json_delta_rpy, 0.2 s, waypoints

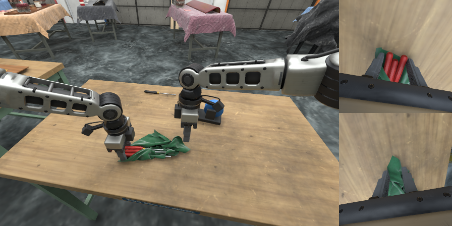R 441 -40 924, -18 1 -98, -98 4 18, 28. L 407 177 865, 0 0 -100, 100 1 0, 50. Base. Camera 123 4 1320, 73 3 -68, 5 -100 0

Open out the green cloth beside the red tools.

{"right": {"position": {"x": 5.5, "y": 4.3, "z": 0.1}, "rotation": {"roll": 0.1, "pitch": -1.5, "yaw": 0.0}}, "left": {"position": {"x": -0.6, "y": -8.0, "z": 0.0}, "rotation": {"roll": -0.1, "pitch": 0.0, "yaw": -0.1}}, "base": {"forward": -0.1, "left": 0.1, "turn_left": 0.0}}
